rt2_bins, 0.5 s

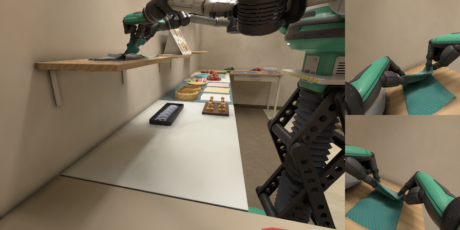R 680 -169 442, 47 35 -81, 88 -9 47, 0, tips 4 41 123, 18 44 123, 6 45 63, -10 43 56, -22 42 51. L 688 -77 445, 36 -46 -81, -87 16 -47, 0, tips 16 -40 126, 18 -54 126, 6 -45 62, -10 -43 56, -22 -41 51. Base. Camera 426 741 406, 12 -94 -33, -99 -12 0

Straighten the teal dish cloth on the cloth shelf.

0 114 131 112 128 128 128 255 128 128 128 128 128 128 128 128 128 128 128 128 128 128 128 114 130 110 128 128 128 255 128 128 128 128 128 128 128 128 128 128 128 128 128 128 128 128 128 128
